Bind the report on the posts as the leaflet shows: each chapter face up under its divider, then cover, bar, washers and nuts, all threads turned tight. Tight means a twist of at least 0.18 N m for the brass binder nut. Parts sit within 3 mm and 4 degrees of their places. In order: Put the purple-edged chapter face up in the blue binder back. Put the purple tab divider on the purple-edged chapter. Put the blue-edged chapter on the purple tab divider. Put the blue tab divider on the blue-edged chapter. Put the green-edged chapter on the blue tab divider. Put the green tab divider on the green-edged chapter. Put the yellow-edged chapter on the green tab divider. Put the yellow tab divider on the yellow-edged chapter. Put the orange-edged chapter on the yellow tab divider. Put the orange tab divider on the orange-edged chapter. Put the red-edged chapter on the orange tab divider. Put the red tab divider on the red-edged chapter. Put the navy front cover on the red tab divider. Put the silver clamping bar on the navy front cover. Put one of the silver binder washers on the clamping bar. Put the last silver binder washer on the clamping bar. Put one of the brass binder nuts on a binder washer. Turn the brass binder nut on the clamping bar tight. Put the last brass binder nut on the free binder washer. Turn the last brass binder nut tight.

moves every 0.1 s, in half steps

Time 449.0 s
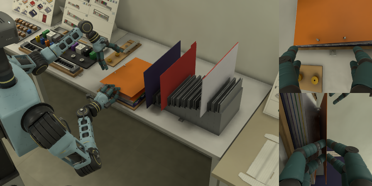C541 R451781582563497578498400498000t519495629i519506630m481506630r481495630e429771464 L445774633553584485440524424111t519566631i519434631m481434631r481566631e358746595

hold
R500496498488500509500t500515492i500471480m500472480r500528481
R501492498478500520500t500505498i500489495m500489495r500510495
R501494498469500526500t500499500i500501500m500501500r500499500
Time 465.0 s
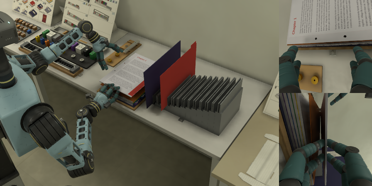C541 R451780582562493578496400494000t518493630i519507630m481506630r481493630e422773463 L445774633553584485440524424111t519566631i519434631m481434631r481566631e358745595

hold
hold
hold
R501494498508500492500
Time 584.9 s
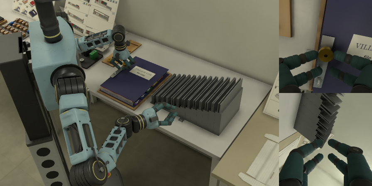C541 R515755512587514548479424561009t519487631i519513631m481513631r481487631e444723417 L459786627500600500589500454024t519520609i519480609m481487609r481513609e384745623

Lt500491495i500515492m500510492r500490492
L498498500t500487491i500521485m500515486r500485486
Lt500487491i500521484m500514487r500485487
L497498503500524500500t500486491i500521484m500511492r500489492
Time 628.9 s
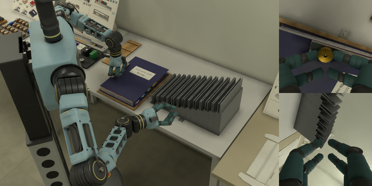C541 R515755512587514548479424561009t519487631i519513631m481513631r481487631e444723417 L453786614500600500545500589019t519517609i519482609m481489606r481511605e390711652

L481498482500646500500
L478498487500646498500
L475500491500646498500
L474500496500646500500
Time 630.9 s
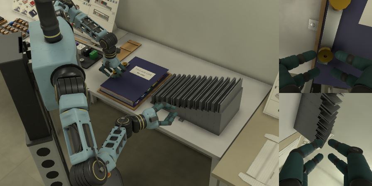C541 R515755512587514548479424561009t519487631i519513631m481513631r481487631e444723417 L447786611500600500590500456033t519525609i519475609m481481607r481519607e389705654

L500500498500488500500i500501500
L505500497500448500500
L514498497500402500500
L520498497500368500500m500499501
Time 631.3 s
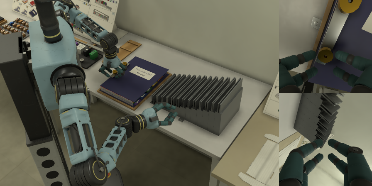C541 R515755512587514548479424561009t519487631i519513631m481513631r481487631e444723417 L448786611500600500597500477032t519524609i519476609m481477608r481523609e389706653

L523498501500354500500
L522500505500348500500
L519500510500348500500r500501500
L516500515500348500500
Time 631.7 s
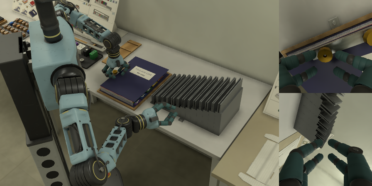C541 R515755512587514548479424561009t519487631i519513631m481513631r481487631e444723417 L452786612500600500582500557031t519524609i519476609m481476609r481523609e390710652

L512498518500348500500
L507500521500348500500
L503500522500348500500
L497500523500348500500
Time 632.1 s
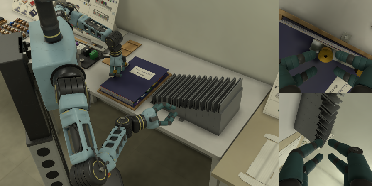C541 R515755512587514548479424561009t519487631i519513631m481513631r481487631e444723417 L454786615500600500511500599031t519524609i519476609m481476609r481524609e389711652

L493498522500348500500
L489498521500348502500
L484498518500348502500
L481500515500348502500e482486502
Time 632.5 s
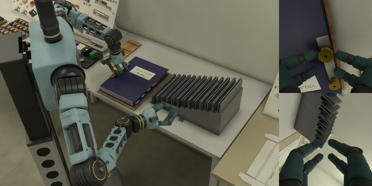C541 R515755512587514548478424561009t519487631i519513631m481513631r481487631e444723417 L452786619500600500432500573031t519524609i519476609m481476609r481524609e387709652

L478500511500348500500e480480503
L477500505502348500500
L476498502502348500500
L474498496500348500500
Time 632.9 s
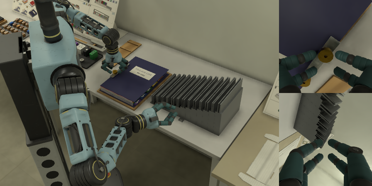C541 R515755512587514548478424561009t519487631i519513631m481513631r481487631e444723417 L449786620500600500400500496031t519524609i519476609m481476609r481524609e385706653

L475498491500346500500
L478498485500346500500
L481500482500348500500
L487500478500348500500
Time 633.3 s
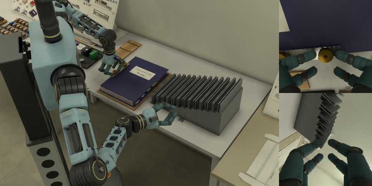C541 R515755512587514548478424561009t519487631i519513631m481513631r481487631e444723417 L446786618500600500438500421031t519524609i519476609m481476609r481524609e383703653

L491500478500348500500
L494498475500348500500
L500498475500348500500
L505500476500348500500
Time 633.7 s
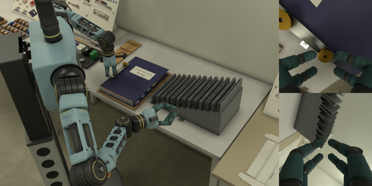C541 R515755512587514548479424561009t519487631i519513631m481513631r481487631e444723417 L445786615500600500519500402031t519524609i519476609m481476609r481524609e381708651

L510500479500358500500e475588455
L505500485500400500500e477576456
L502500491500444500500t500495500i500505500m500505500r500495501
hold
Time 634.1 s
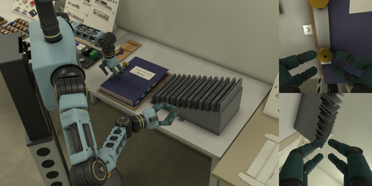C541 R515755512587514548479424561009t519487631i519513631m481513631r481487631e444723417 L446786612500600499574499432030t519523609i519477609m481477609r481523609e377720645

Lt500495500i500505500m500505500r500495500
Lt500495500i500505500m500505500r500495500
Lt500500499i500500499m500505500r500495500
Lt500501500m500505500r500495500
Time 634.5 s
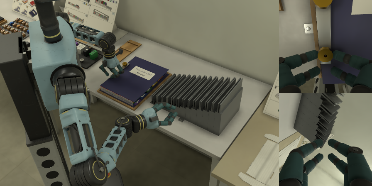C541 R515755512587514548478424561009t519487631i519513631m481513631r481487631e444723417 L446786612500600499575499434022t519519610i519480610m481483609r481517609e377721644

Lm500505500r500495500
Lm500505500r500495500
Lt500497498i500505497m500504497r500496497
Lt500491494i500513492m500510492r500490492
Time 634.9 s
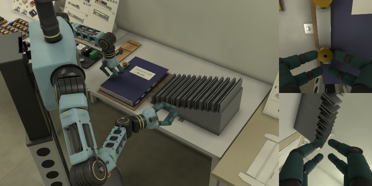C541 R515755512587514548478424561009t519487631i519513631m481513631r481487631e444723417 L446786612500600499575499434024t519520609i519480609m481488609r481512609e377721644

L498498500500512500500i500513492r500491492e500502498
L493498506500552500500e497492503
L491498512502596500500t500491496i500513493m500505498r500495498
L490498519502628500500t500490495i500515491m500506497r500494497
